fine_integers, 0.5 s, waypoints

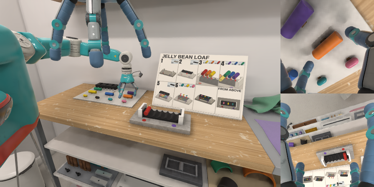R 354 -3 327, 0 0 -100, 0 100 0, 126, tips 0 -73 123, 72 0 123, 0 72 123, -72 0 123. L 418 545 36, 0 0 -100, 88 -47 0, 73, tips 0 43 123, 103 0 101, 0 -43 123, -104 0 100. Base. Camera 381 -248 348, 13 92 -37, 99 -14 -1
35443,-300,32679,7,-31396,-9,12610,0,-7256,12322,7237,0,12328,0,7238,12328,-7237,0,12328,41768,54523,3620,26959,16110,28,7318,0,4327,12304,10346,0,10095,0,-4331,12325,-10403,0,10025,0,0,0

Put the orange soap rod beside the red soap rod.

35452,-298,32675,8,-31404,-9,12610,0,-7253,12323,7235,0,12329,0,7235,12329,-7235,0,12329,41725,54523,2983,26957,16116,31,6000,0,3127,12304,10386,0,10057,0,-3231,12325,-10566,0,9835,24,1,2
